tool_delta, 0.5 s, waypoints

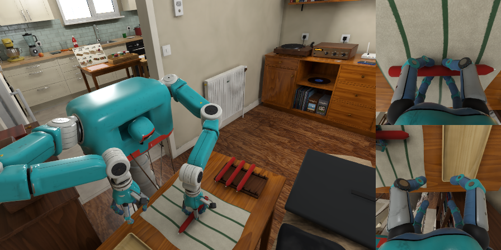R -246 589 448, 0 100 0, -99 0 -12, 63, tips 0 -38 123, 38 0 123, 0 38 123, -38 0 123. L -40 740 533, -1 100 0, 12 0 -99, 25, tips 0 19 122, 19 0 121, 0 -19 122, -19 0 122. Base. Camera 758, -5 51 86, 100 10 0

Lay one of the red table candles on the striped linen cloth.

R500500500500500500501t500500500i500500501m500500501r500500501 L499501502500501499502t500502500i502500500m500498500r498500500 B500500500
